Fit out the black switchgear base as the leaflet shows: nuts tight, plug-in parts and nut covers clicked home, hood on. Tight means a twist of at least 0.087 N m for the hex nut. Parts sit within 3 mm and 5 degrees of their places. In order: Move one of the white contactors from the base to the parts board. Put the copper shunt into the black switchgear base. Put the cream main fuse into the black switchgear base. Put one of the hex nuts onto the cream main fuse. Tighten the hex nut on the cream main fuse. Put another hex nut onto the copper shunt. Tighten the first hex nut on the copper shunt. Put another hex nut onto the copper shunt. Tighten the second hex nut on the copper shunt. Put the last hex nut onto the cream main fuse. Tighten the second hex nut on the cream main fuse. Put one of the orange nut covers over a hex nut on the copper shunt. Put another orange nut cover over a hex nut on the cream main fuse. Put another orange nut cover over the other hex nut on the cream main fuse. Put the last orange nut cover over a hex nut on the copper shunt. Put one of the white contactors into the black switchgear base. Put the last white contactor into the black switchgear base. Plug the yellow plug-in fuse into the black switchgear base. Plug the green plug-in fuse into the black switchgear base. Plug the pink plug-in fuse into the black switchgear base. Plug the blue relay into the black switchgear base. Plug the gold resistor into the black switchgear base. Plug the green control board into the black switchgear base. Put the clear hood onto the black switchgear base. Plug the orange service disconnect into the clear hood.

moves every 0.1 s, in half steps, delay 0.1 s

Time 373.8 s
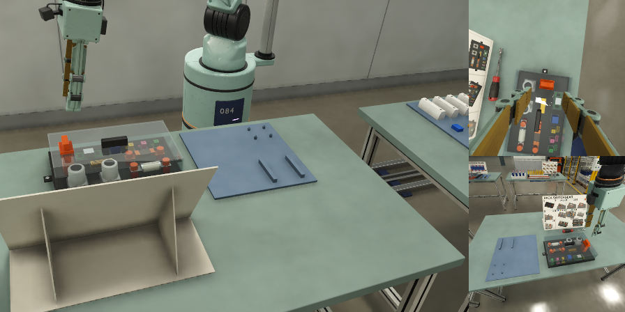C534 R410644519484598493462500592070e469507620

hold
hold
hold
hold
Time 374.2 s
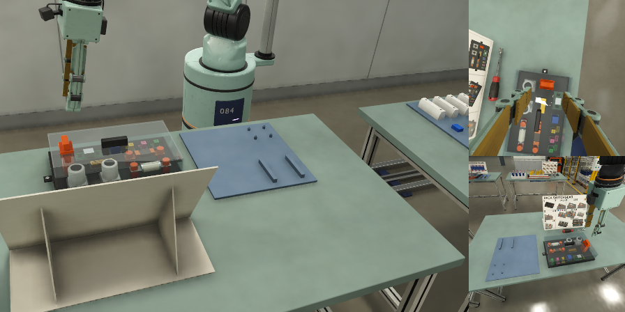C534 R410644519484598493462500592070e469507620

done
